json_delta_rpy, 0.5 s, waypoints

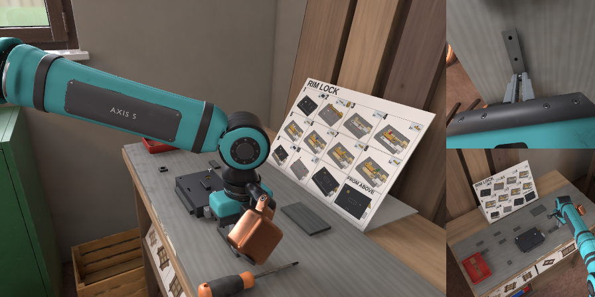R 697 -258 44, 0 0 -100, 100 3 0, 8. Camera 464 -708 478, 37 84 -41, 92 -40 0

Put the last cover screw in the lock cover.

{"arm": {"position": {"x": 0.7, "y": 0.3, "z": 10.1}, "rotation": {"roll": 0.1, "pitch": 0.0, "yaw": 0.0}, "grip": 0.07}}
